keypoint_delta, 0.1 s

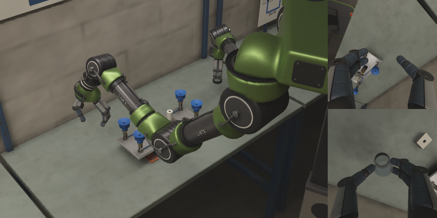R 229 1164 1828, -1 100 -6, -14 -6 -99, 33, tips 0 -24 144, 12 26 146, -12 26 146. L -266 1004 1285, 7 100 -2, -95 7 30, 64, tips 0 41 145, 12 -40 146, -12 -40 146. Base. Camera 1284, -1 60 80, 100 2 0

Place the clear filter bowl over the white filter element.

R500472500498499486502501515t500525489i500479493m500478493 L500472500496500501505499499t500500500i500500500m500500500 B500500500
